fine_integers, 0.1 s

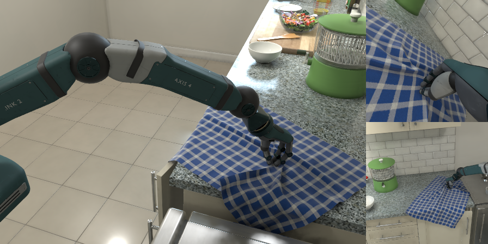R 456 -638 925, 0 -1 -100, 51 -86 1, 0, tips 15 39 124, 21 54 125, 4 55 125. Camera -310 -640 1523, 79 27 -55, 33 -94 1
45580,-63842,92501,30244,8263,45,0,1486,3925,12386,2073,5380,12494,408,5457,12492

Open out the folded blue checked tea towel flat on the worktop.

46728,-66217,92485,30192,8214,20,339,1486,3725,12486,2173,5680,12594,408,5540,12505
